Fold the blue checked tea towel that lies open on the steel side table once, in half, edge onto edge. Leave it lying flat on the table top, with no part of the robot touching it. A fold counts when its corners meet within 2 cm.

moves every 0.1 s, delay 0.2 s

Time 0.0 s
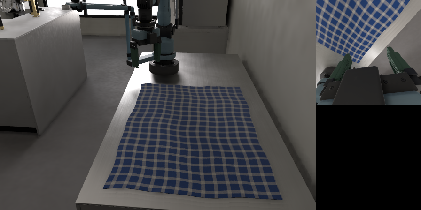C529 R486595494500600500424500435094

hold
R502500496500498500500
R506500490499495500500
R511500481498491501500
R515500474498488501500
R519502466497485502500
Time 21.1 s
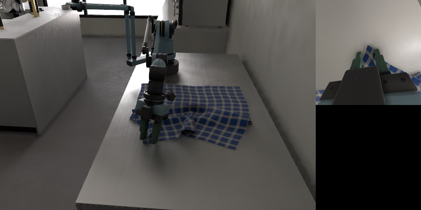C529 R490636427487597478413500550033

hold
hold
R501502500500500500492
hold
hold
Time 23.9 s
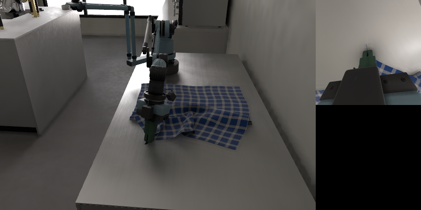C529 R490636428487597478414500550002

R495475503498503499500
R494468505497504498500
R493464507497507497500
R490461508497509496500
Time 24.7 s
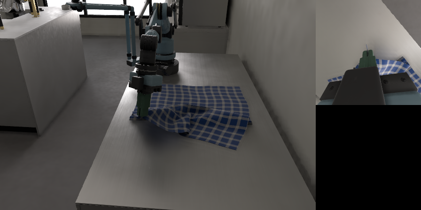C529 R485612432490596473423510563002

R492463513499515494500
R491464514500515495500
R491463515500515495500
R493463518500515495500
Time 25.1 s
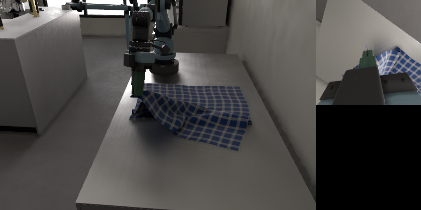C529 R481596437493596474439517578002

R494465521500515494500
R495469522501515494500
R495472523502515495500
R497477523503515495500
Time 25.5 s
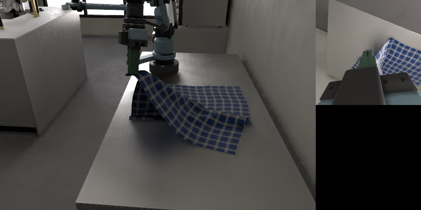C529 R478582444495597475459521589002

R497482524504515495500
R497485526505515496500
R497488526506514497500
R498491524506512497500
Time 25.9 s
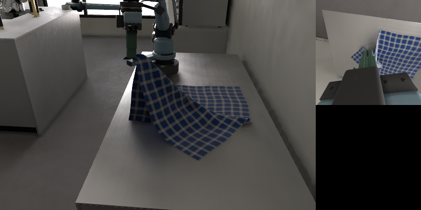C529 R476573454497598480480519596002

R500494521506510497500
R500496516505508498500
R500498512504505498500
R500500507502503499500
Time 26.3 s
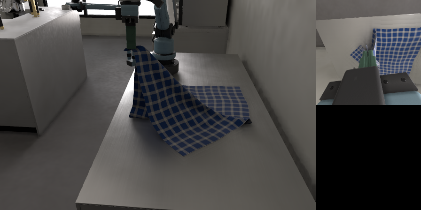C529 R476569463498599489496511599002

hold
hold
hold
hold
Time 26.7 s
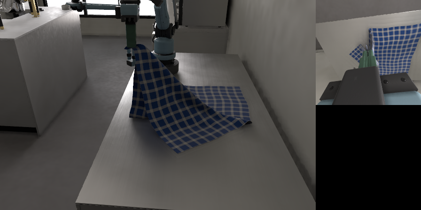C529 R476569466499600491500509600002

hold
R501500503501502500500
R501501508501504500500
R501501513502506501500
R501502518503508501500
R503504523504510501500
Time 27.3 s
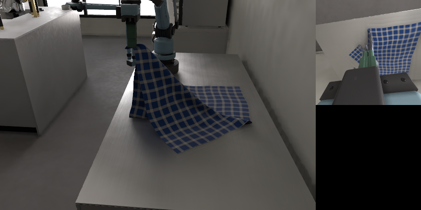C529 R476569468498600492503508600002

R503506527504512501500
R503507530504513502500
R502508531504513502500
R502510531503513502500
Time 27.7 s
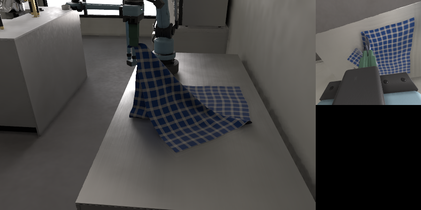C529 R477571477496600497518503598002

R502512531503514502500
R502515532502514502500
R502518531502513503500
R501520530501513503500
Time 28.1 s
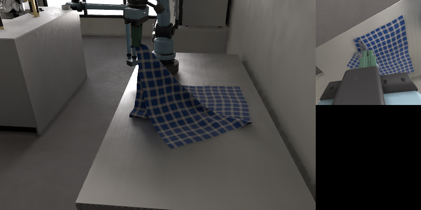C529 R478576490493600503536500593002

R502520529501513503500
R503521528501513502500
R503521527502512502500
R502522525502512502500
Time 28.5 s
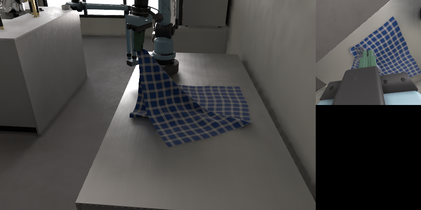C529 R479584502489599505553501585002

R502523525502512502500
R502524525501512501500
R502526526501511501500
R502528525501510501500
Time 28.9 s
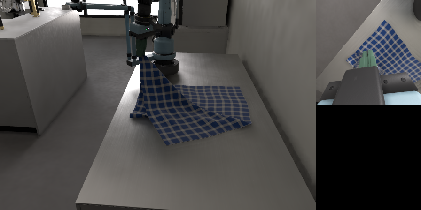C529 R480593513488599509566501575002

R502529523501510502500
R502529521501509502500
R502529520502508501500
R502528519502507501500
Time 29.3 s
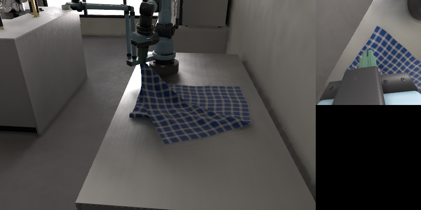C529 R480605522487598512576502565002

R501529518501507502500
R501530517501507502500
R500530515501506501500
R500528513500505501500
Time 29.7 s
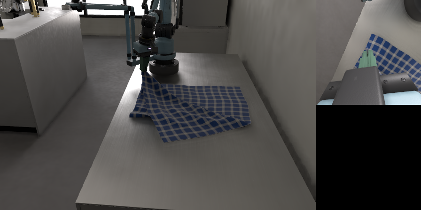C529 R481617530487598515582503557002

R500523511500504501500
R500517508500503500500
R500511505500502500500
R500506503
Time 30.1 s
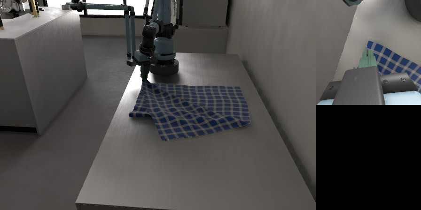C529 R481628535486598516586503551002

hold
hold
hold
R500502501
R499503502
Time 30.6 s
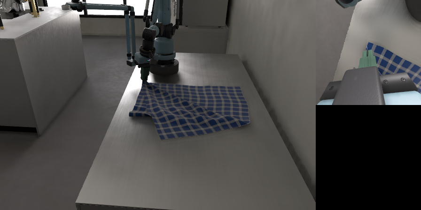C529 R481630536487598516586503550002

R499505504
R499507506
R498509506
R498509505
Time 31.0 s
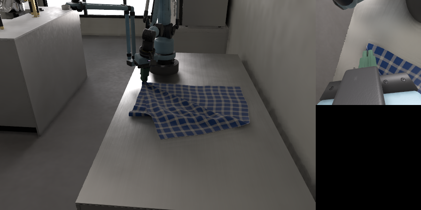C529 R480632538487598516586503550002

R499508503
R499506502
hold
hold
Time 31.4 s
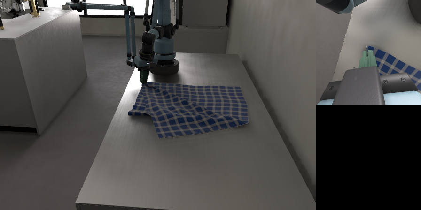C529 R480635539487598516586504550002

hold
R500501500500500500534
hold
hold
hold
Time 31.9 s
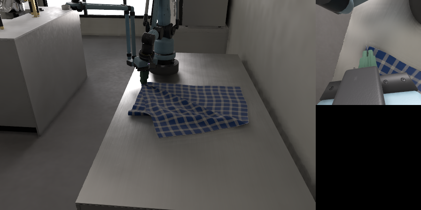C529 R480636539487598516586503550002

hold
hold
R501498500
R501493499
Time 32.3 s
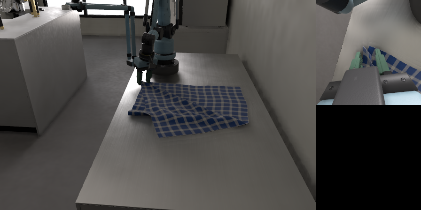C529 R480636539487598516586503550036

R502487498
R502482497
R503480496
R505479494
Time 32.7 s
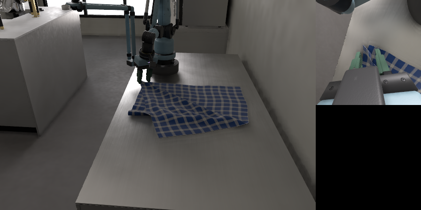C529 R480633539487598516586503550036

R505480492
R505484493
R504489495
hold
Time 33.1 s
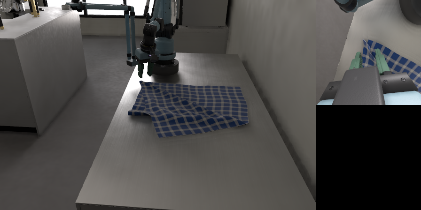C529 R482625537487598516586504550036

hold
hold
R501499495500495499500
R503496489500489497503
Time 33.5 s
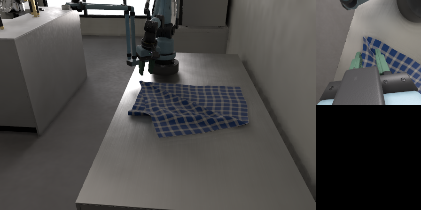C529 R483622535487598516586503550036

R505493482500483495500
R506491478499478494506
R509490472499471493500
R511490467499465493503
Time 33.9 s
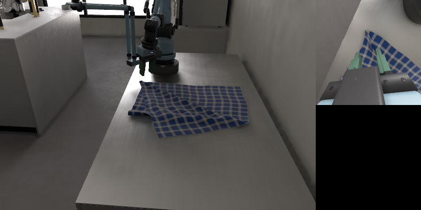C529 R484620530489598514577500564042

R511492465499464493500
R509495465499463494500
R509498466500463495500
R509500467500462495504
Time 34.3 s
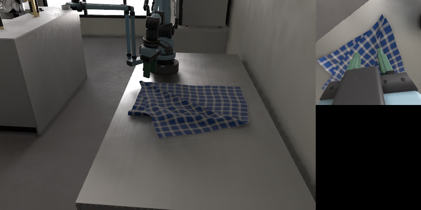C529 R489616517493599509538495592045

R509500468499462495500
R508500468499462496500
R507499468499463497500
R507499467499462497504
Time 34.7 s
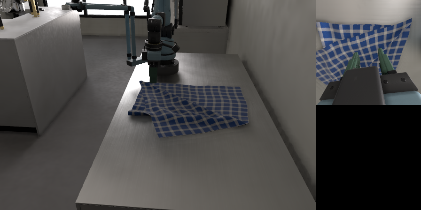C529 R492616504496600505485494599049

R507500467499462497500
R508501468499462497500
R508501468499462498500
R507501468499462498500
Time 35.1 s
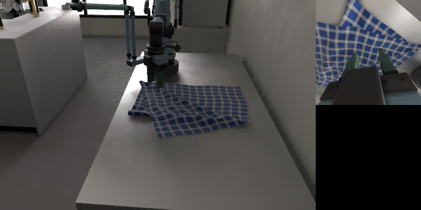C529 R495616491498600503436497577053

R506502467499462499500
R505502466499462499505
R505501466499463499500
R505501466499462499500
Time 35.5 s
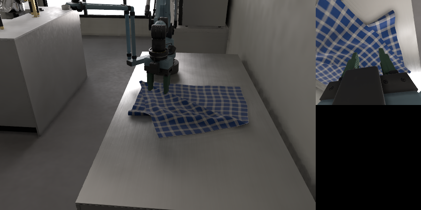C529 R498616478499600501406499533053

R505503464499461499500
R505505462499460500500
R504510460499460500497
R503514460499460500500
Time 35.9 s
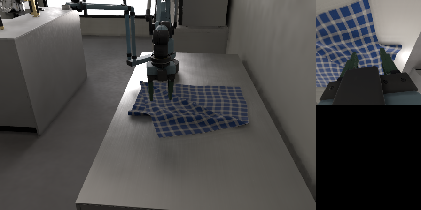C529 R500617463500600500402500480058

R502517462500462500500
R502518465500466500507
R501519472499474500500
R500519479499481500500
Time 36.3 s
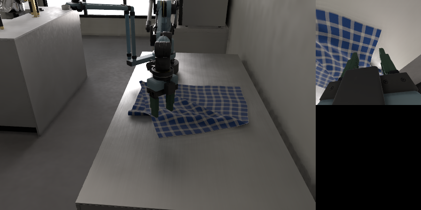C529 R501623447500600501427501431055

R500517486499488500500
R500514492499492500500
R500508496
R500503499500499500500
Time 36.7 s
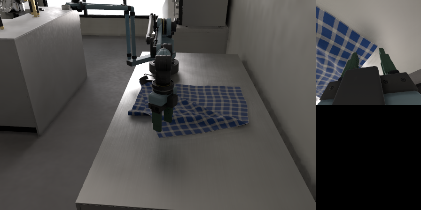C529 R501630439500600500447500415055

hold
hold
hold
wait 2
R500505498
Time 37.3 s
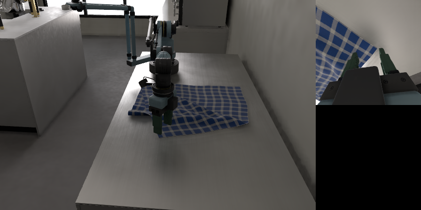C529 R501632439500600500448500414055

R500510497
R500511497
R500510498
R501508499501500500500
R501507499
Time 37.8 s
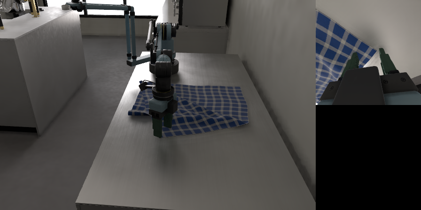C529 R501635438500600500448500414055

R501505500
R500503500
R500502500
hold
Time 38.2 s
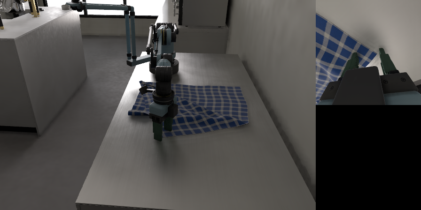C529 R501637438500600501448501414055

hold
R500502500500500500494
R500502499
hold
R500502499500500500504
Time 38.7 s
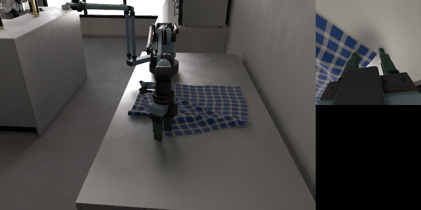C529 R501637438501600501448501414055

hold
R499502499499500500500
hold
R499502499499500500497
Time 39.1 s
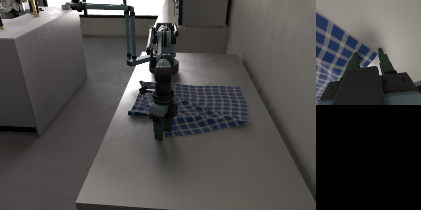C529 R501637438501600502448502414049

R500502499500500501509
hold
hold
R499502499499500500500
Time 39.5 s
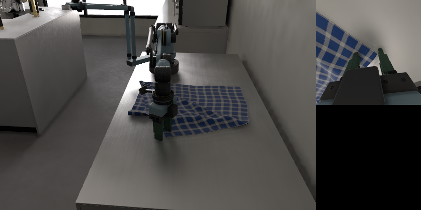C529 R501637438501600502448502414050

R499502499499500500493
R499502500499500500490
R499502500500500501490
hold
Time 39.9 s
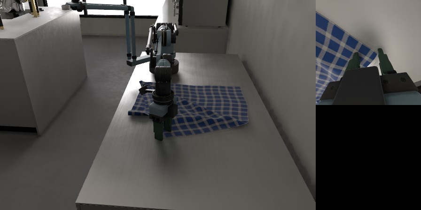C529 R501637438501600501448502414049

R500502499499500501503
R500502499499500500500
R500502499499500500493
R499502500500500500490
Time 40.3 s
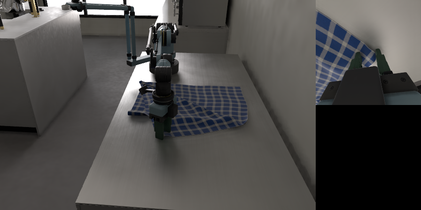C529 R501637438501600501448502414040

R499502500500500500490
R500502500500500500490
hold
R500502499499500501503
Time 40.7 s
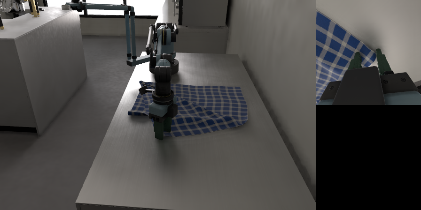C529 R501637438501600501449502414035

R499502499499500501495
hold
hold
R500502500500500500500
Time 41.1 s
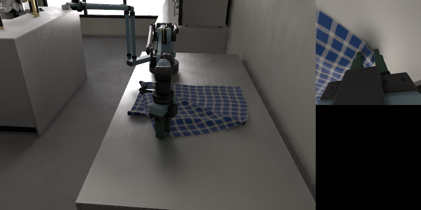C529 R501637438501600501449501414032

hold
hold
hold
hold
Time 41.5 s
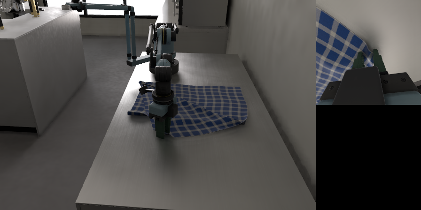C529 R501637438501600501449502414027

R500502499500500500490
R499502499500500500490
R499502500499500500496
hold
hold
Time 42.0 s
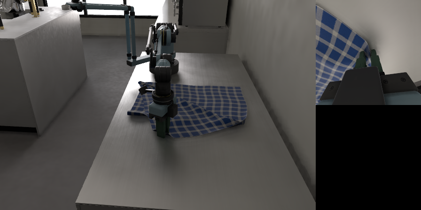C529 R501637438501600502449502414017

R499502499500500501500
R499502499500500501494
R500502499500500500494
R500502499500500500495
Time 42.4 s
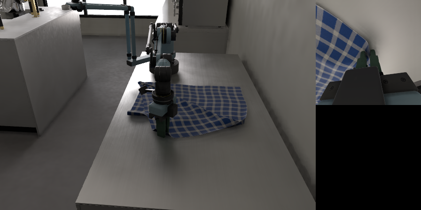C529 R501637438501600501449501414006

hold
hold
hold
hold
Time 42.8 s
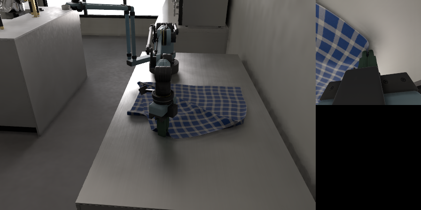C529 R501637438501600501449502414004

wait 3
R502497501
R503490504499501500500
R505483506499501501500
R507477509499501501500
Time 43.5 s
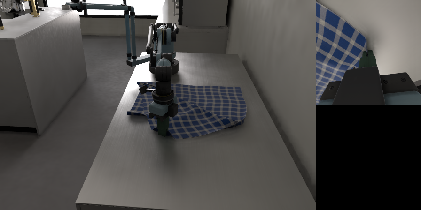C529 R502636438501600501449502414003

R511470512500501500500
R513465515500502500500
R513463516500502500500
R513464516500503500500
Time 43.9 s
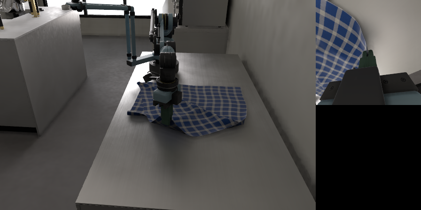C529 R505626442500600500447500415003

R514464518500503500500
R515466519500502500500
R517468520500502500500
R517470520500503500500
